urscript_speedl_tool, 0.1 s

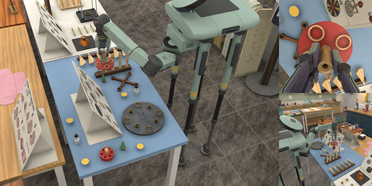R -182 1194 1528, 0 100 0, -100 0 2, 20. Base. Camera 1430, 2 70 72, 100 -2 0

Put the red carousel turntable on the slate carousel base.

speedl(in_tool([0.124, -0.121, 0.034, 0.04, -0.02, 0.06]), a=5)
rq_move(255)
set_base([0.000, 0.000, 0.00])
